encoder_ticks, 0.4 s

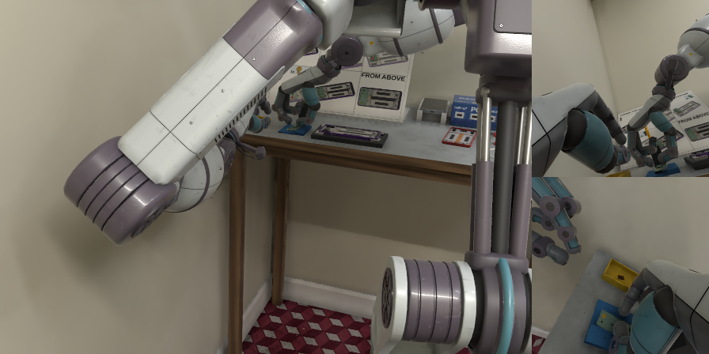R joints 112 0 -113 83 -106 29 -156, 640 344 834, 0 3 -100, 33 94 3, 2, tips 25 41 135, 27 74 136, 8 54 93. L joints -15 36 15 118 24 24 27, 519 407 887, 88 -31 -36, -41 -10 -91, 0, tips 22 -45 154, 25 -71 155, 9 -55 93. Torso joints 461. Base. Camera -817 214 1254, 92 13 -37, 15 -99 3
3327,2048,759,2996,846,2382,277,2,25,41,135,27,74,136,8,54,93,1880,2463,2221,3392,2325,2324,2355,0,22,-45,154,25,-71,155,9,-55,93,461,0,0,2048

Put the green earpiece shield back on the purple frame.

3329,2053,759,3005,840,2382,283,2,25,42,134,26,73,136,8,54,92,1880,2463,2221,3392,2325,2323,2355,1,22,-45,154,24,-71,156,9,-55,93,462,0,0,2048
